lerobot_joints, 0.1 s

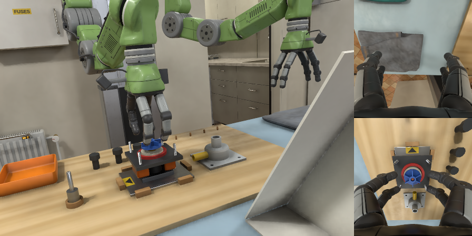R joints -7 21 19 72 121 147 -52, 571 -138 110, 0 0 -100, -100 0 0, 60, tips 19 -38 140, 18 38 139, -18 38 139, -18 -38 139. L joints 25 -8 70 50 122 145 -173, 478 386 153, 0 0 -100, 0 -100 0, 126, tips 18 74 147, 18 -74 147, -18 -74 147, -18 74 147. Torso joints 807. Base. Camera 1091 -290 280, -89 38 -25, 41 91 -9
{"right_j1.pos": -7.0, "right_j2.pos": 20.9, "right_j3.pos": 19.4, "right_j4.pos": 71.8, "right_j5.pos": 120.8, "right_j6.pos": 146.7, "right_j7.pos": -52.2, "right_grip.pos": 48, "right_thumb_x.pos": 18.6, "right_thumb_y.pos": -38.0, "right_thumb_z.pos": 139.7, "right_index_x.pos": 18.4, "right_index_y.pos": 38.0, "right_index_z.pos": 139.2, "right_middle_x.pos": -18.4, "right_middle_y.pos": 38.0, "right_middle_z.pos": 139.3, "right_ring_x.pos": -18.4, "right_ring_y.pos": -38.1, "right_ring_z.pos": 139.5, "left_j1.pos": 25.4, "left_j2.pos": -8.3, "left_j3.pos": 69.9, "left_j4.pos": 49.7, "left_j5.pos": 122.4, "left_j6.pos": 144.8, "left_j7.pos": -173.1, "left_grip.pos": 100, "left_thumb_x.pos": 18.4, "left_thumb_y.pos": 74.0, "left_thumb_z.pos": 146.6, "left_index_x.pos": 18.4, "left_index_y.pos": -74.1, "left_index_z.pos": 146.5, "left_middle_x.pos": -18.4, "left_middle_y.pos": -74.1, "left_middle_z.pos": 146.5, "left_ring_x.pos": -18.4, "left_ring_y.pos": 74.1, "left_ring_z.pos": 146.5, "t1.pos": 807.1, "forward.pos": 0.0, "left.pos": 0.0, "turn_left.pos": 0.0}

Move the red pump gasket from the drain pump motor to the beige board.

{"right_j1.pos": -7.0, "right_j2.pos": 21.1, "right_j3.pos": 19.2, "right_j4.pos": 71.8, "right_j5.pos": 121.0, "right_j6.pos": 146.3, "right_j7.pos": -52.0, "right_grip.pos": 48, "right_thumb_x.pos": 18.6, "right_thumb_y.pos": -38.2, "right_thumb_z.pos": 139.6, "right_index_x.pos": 18.4, "right_index_y.pos": 38.7, "right_index_z.pos": 139.3, "right_middle_x.pos": -18.4, "right_middle_y.pos": 38.6, "right_middle_z.pos": 139.4, "right_ring_x.pos": -18.4, "right_ring_y.pos": -38.7, "right_ring_z.pos": 139.5, "left_j1.pos": 25.4, "left_j2.pos": -8.3, "left_j3.pos": 69.9, "left_j4.pos": 49.7, "left_j5.pos": 122.4, "left_j6.pos": 144.8, "left_j7.pos": -173.1, "left_grip.pos": 100, "left_thumb_x.pos": 18.4, "left_thumb_y.pos": 74.0, "left_thumb_z.pos": 146.6, "left_index_x.pos": 18.4, "left_index_y.pos": -74.1, "left_index_z.pos": 146.5, "left_middle_x.pos": -18.4, "left_middle_y.pos": -74.1, "left_middle_z.pos": 146.5, "left_ring_x.pos": -18.4, "left_ring_y.pos": 74.1, "left_ring_z.pos": 146.5, "t1.pos": 807.1, "forward.pos": 0.0, "left.pos": 0.0, "turn_left.pos": 0.0}
